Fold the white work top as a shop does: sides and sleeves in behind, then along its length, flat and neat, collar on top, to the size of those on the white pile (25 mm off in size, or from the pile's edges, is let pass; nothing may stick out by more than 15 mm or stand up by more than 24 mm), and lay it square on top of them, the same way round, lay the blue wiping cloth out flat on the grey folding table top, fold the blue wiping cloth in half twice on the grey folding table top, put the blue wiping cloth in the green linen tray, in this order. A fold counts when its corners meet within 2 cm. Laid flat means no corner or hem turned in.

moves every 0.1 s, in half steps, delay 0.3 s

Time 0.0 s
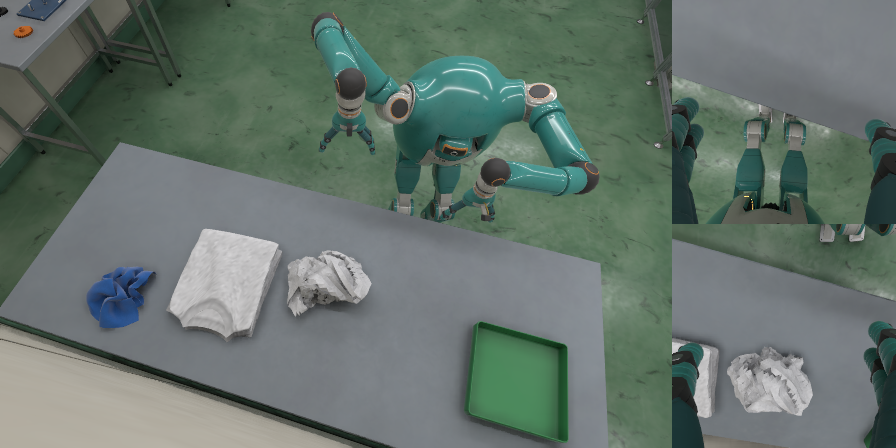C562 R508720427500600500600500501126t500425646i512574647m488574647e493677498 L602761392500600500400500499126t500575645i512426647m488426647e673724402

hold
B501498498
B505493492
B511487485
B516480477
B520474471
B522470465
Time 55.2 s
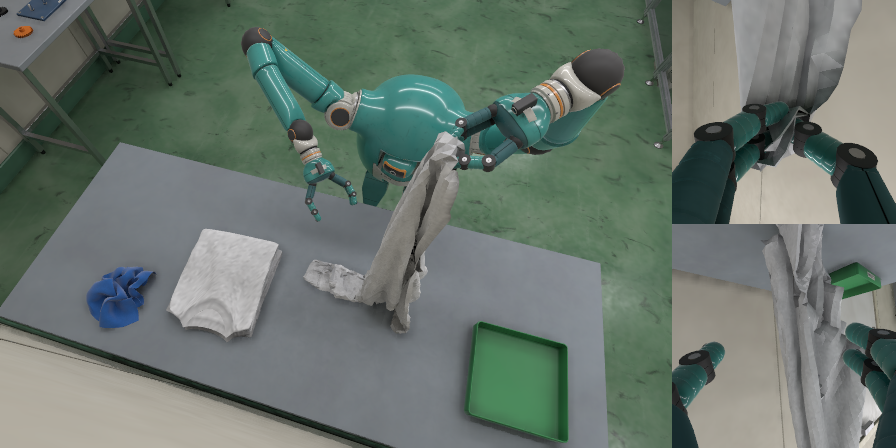C562 R498737385541547422589497545096t500443646i512556647m488556646e441687494 L543621339414535462540500409000t500505646i512496647m488495647e612666391

R500532483507502496500
R510536479507502496500e462582451
R518536476506502498500 Le506498498
R530534473504502499500e474580429
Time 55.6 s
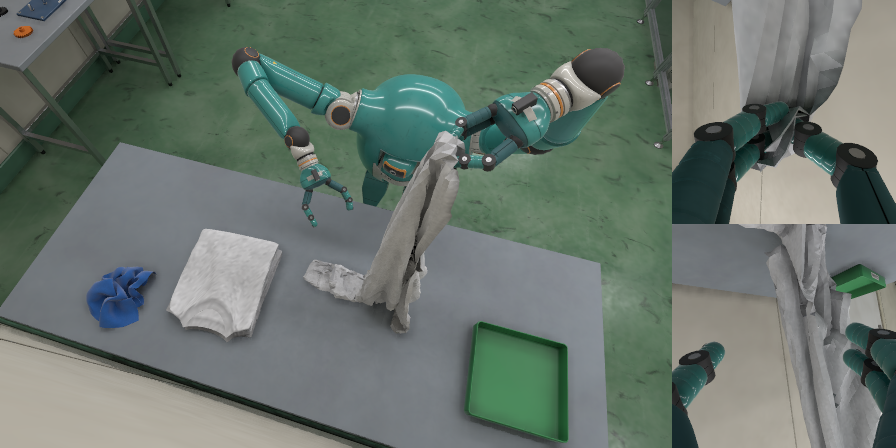C562 R496742383541549423590491542096t500443646i512556647m488556646e431702490 L543621339414535462540500409000t500505646i512496647m488495647e612666392

R535534469504502499500
R546532469e496570411
R554526469502500503500 Le503500498
R559520470e516552402
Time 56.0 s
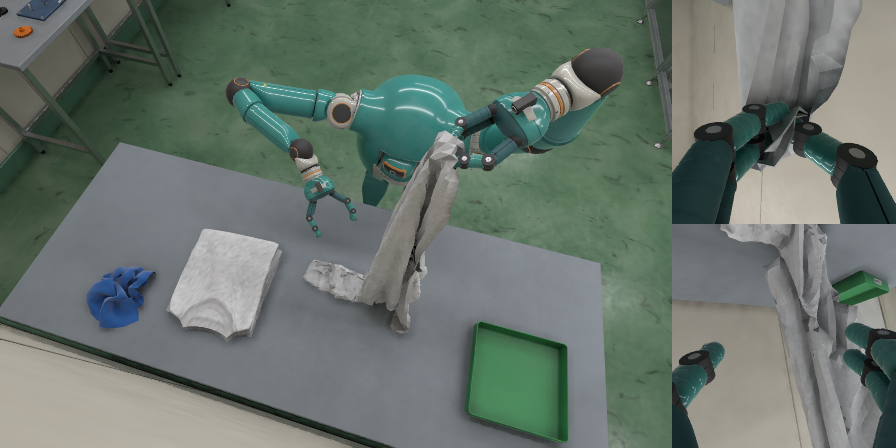C562 R499750378541551425590487541096t500443646i512556646m488556646e424720477 L543621339414535462540500409000t500505646i512496647m488495647e613666392

R565514471501500504500
R567514474499500506500e533538403
R568506479494500506500e538524409 L500498500
R568502483494500506500
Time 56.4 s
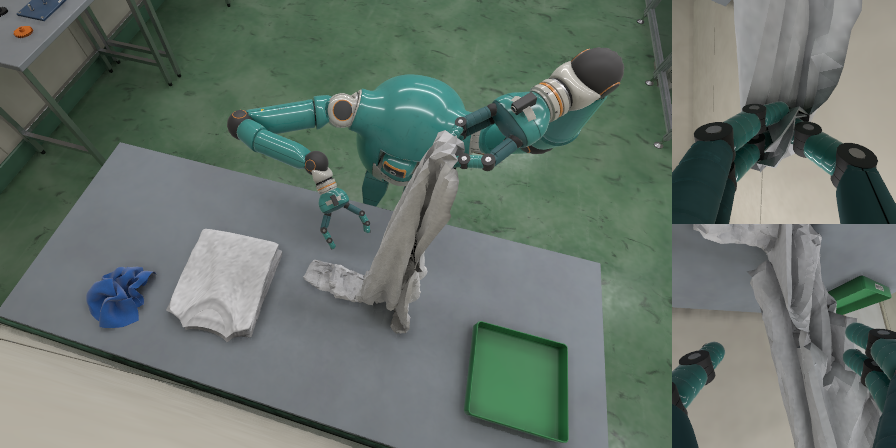C562 R511755371541553426590488541096t500443646i512556646m488556646e426733457 L543620340414535462540500409000t500505646i512496647m488495647e613665392

R567498489494500506500e545516419
R561494490493500504500
R554494495493500504500e542502440
R549494498493500504500
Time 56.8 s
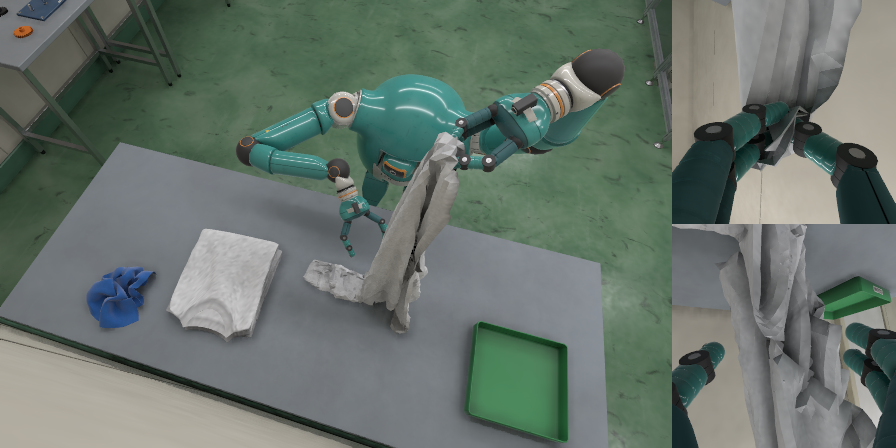C562 R525758366539553424591492541096t500443646i512556646m488556646e434741437 L543621339414535462540500409000t500505646i512496647m488495647e612666392

R542492498492500503500e534496458
R533494499494500502500
R523496502497500502500
R513498501498500501500
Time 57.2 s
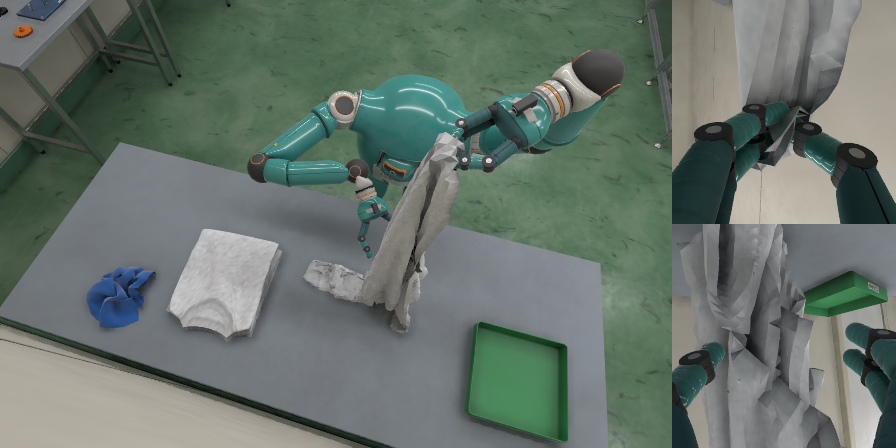C562 R537756365537550422591498541096t500443646i512556646m488556646e444742423 L543621339414535462540500409000t500505646i512496647m488495647e612666392

hold
hold
R501500502
hold
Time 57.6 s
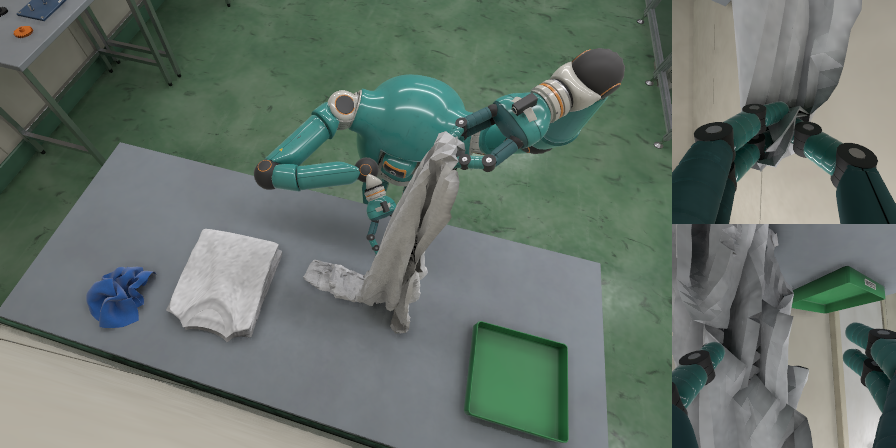C562 R543755365536548420591500541096t500443646i512556646m488556646e448741418 L543621339414535462540500409000t500505646i512496647m488495647e612666392

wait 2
R500500500t500502500i500499500m500499500
R501502494t500504500i500497500m500497500
R505508489t500512501i500491501m500491501e509518496
R509512482t500506500i500493500m500493500e516536492
R510516476t500508500i500488500m500488500e520544491
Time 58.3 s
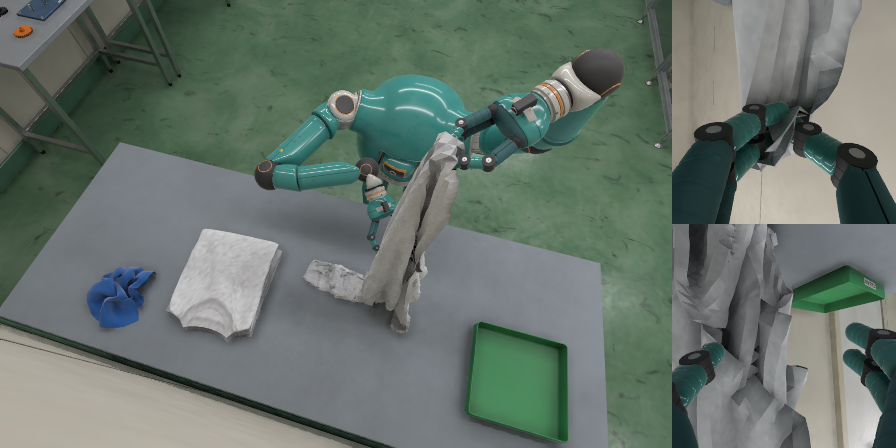C562 R543755365536548420591500541096t500443646i512556646m488556646e449742418 L543621339414535462540500409000t500505646i512496647m488495647e612666392

R511516473i500489500m500489500
R512514475t500505500i500489500m500489500
R512516475t500506500i500495500m500495500
R511516473t500507500i500496500m500496500
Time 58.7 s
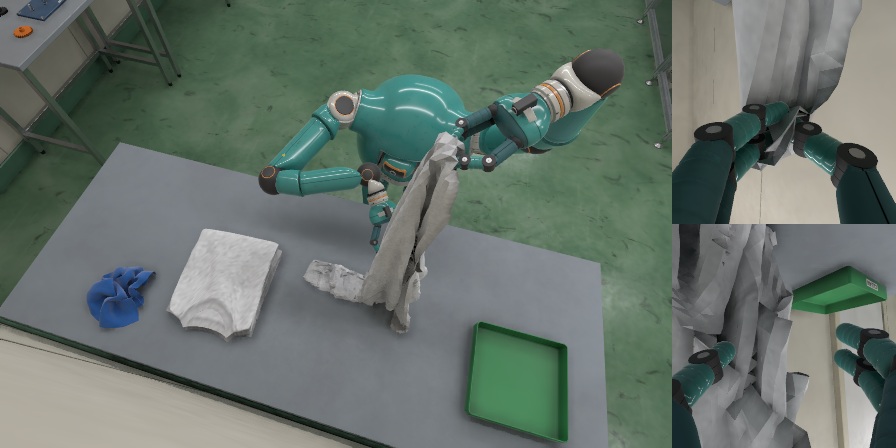C562 R545758361536549420591500541078t500452646i512547647m488547647e451748416 L543621339414535462540500409000t500505646i512496647m488495647e612666392

R509512477t500500499i500495500m500495500
R507510486t500509498i500489498m500488498
R504506492t500504499i500497499m500497499
Rt500502500i500503500m500503500
